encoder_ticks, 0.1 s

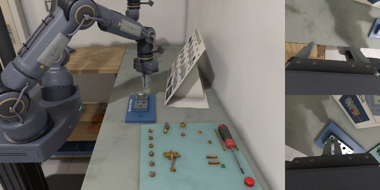R joints -37 59 2 70 -20 66 5, 480 117 930, 0 -1 -100, 70 -72 1, 8. L joints 12 11 -5 80 -18 83 -16, 424 416 1101, 0 0 -100, 0 -100 0, 110. Torso joints 505. Base. Camera 498 -761 1350, -4 88 -47, 100 2 -4
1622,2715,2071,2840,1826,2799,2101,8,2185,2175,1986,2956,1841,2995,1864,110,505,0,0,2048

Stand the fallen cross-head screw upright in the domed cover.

1624,2733,2071,2838,1825,2785,2101,0,2185,2175,1986,2956,1841,2995,1865,110,505,0,0,2048
